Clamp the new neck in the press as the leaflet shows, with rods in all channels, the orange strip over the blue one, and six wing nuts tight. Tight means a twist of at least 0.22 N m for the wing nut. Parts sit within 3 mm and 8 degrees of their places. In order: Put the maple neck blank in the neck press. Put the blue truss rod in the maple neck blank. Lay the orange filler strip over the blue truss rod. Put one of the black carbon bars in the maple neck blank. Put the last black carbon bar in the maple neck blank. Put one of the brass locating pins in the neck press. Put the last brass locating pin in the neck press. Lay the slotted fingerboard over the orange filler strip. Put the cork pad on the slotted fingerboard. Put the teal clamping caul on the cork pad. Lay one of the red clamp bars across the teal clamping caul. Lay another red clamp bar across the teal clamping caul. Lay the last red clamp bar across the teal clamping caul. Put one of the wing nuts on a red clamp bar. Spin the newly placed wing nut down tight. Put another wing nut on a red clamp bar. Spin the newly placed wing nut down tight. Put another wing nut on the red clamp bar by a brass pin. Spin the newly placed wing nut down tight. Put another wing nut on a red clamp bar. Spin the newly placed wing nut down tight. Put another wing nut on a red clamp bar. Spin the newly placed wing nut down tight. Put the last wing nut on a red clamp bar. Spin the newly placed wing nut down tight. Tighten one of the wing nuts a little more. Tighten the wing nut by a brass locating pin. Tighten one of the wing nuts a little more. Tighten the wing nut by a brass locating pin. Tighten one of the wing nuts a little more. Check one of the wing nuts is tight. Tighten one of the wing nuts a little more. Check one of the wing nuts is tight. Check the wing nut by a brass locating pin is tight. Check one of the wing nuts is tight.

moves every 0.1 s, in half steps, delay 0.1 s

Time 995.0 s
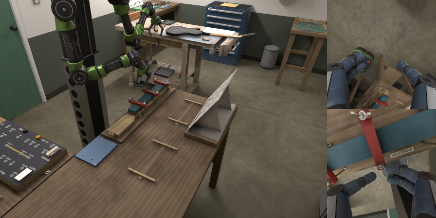C535 R472698608501600499434500425020t500481629i512518631m488518631e380658567 L489658769500600500600500502072t500545645i512457646m488456646e446649701

R493442484t500476516i500525516m500525516
R489426477502496500500t500475515i500528515m500528515
R482416469502496500500t500478510i500521509m500521509
R476412462500496500500t500484504i500515503m500515503
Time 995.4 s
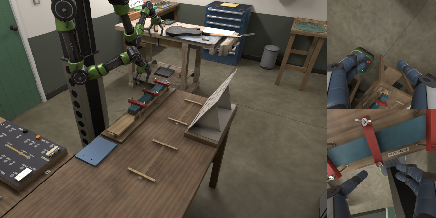C535 R471690606500600499435500424069t500457642i512543644m488543644e381658567 L489658769500600500600500502072t500545645i512457646m488456646e446649701

R469414454500496500500t500490501
R463418448
R456424441
R451430436
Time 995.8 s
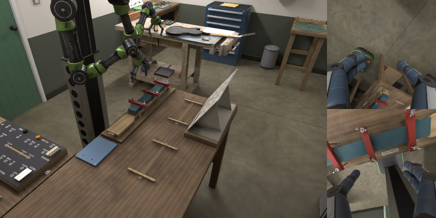C535 R467676599500600500437500422099t500441646i512557647m488558647e380658567 L489658769500600500600500502072t500545645i512457646m488456646e446649701

R450440433500498502500
R451450436
R460462444
R467472456
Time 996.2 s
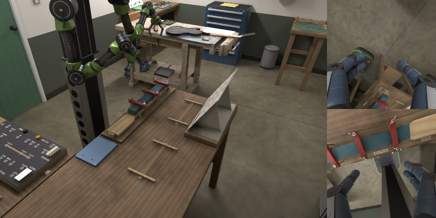C535 R460665588500600500438501422100t500441646i512558647m488558647e378658566 L489658769500600500600500502072t500545645i512457646m488456646e446649701

R480484473
hold
hold
hold
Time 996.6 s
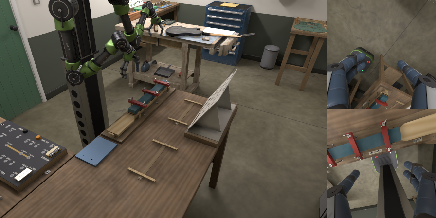C535 R456661583500600500438500422100t500441646i512558647m488558647e376658566 L489658769500600500600500502072t500545645i512457646m488456646e446649701

hold
hold
hold
hold
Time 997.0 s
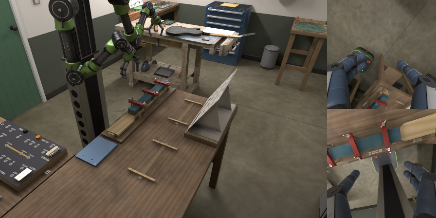C535 R456661583500600500438500422100t500441646i512558647m488558647e376658566 L489658769500600500600500502072t500545645i512457646m488456646e446649701

hold
hold
hold
hold
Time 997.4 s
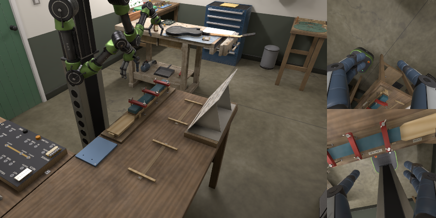C535 R456661583500600500438500422100t500441646i512558647m488558647e376658566 L489658769500600500600500502072t500545645i512457646m488456646e446649701

done
